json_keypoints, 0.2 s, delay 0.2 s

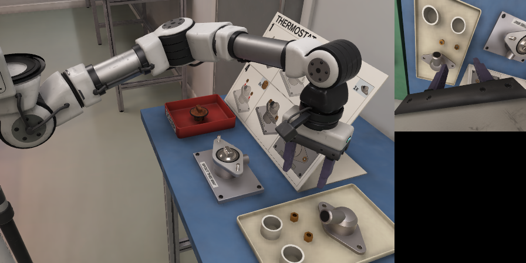R 666 -370 115, 0 0 -100, -32 95 0, 60. Camera 231 -688 568, 42 69 -58, 86 -52 0
{"arm": {"points": [666.5, -370.0, 234.9, 678.9, -407.5, 114.7, 652.9, -331.7, 115.1]}}

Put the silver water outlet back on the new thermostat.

{"arm": {"points": [683.3, -409.1, 228.3, 687.4, -451.3, 108.4, 680.0, -367.5, 108.2]}}
